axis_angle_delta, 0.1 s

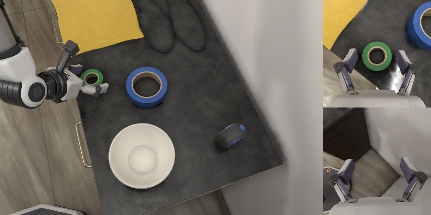R 615 -317 202, 51 54 -67, 75 -66 4, 96. L 453 457 19, 56 39 -73, 57 -82 0, 84. Camera 500 64 644, 16 37 -92, 95 -32 3

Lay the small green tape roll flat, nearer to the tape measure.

right position: 0.0 0.0 0.0
left position: 0.0 0.0 0.0; rotation: 0.97 0.25 -0.01 0.3; gripper: 4.5
